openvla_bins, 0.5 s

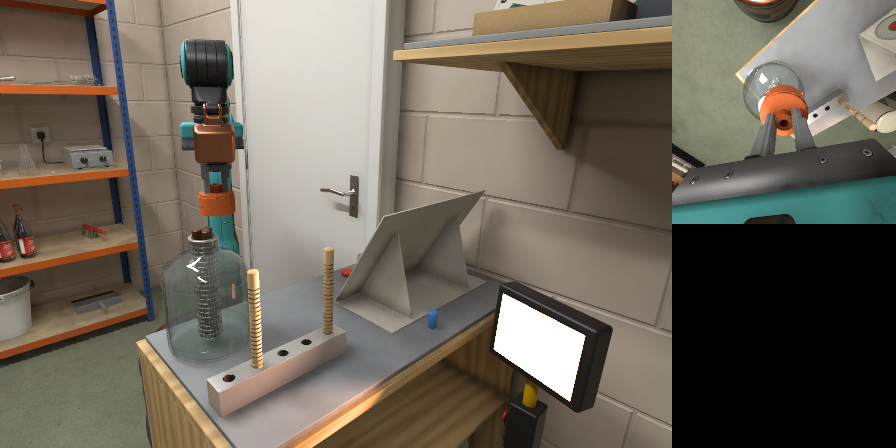R -236 -74 816, -1 96 29, 95 -8 30, 22. Camera 517, 1 -96 -29

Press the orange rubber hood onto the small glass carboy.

117 145 121 128 141 132 30
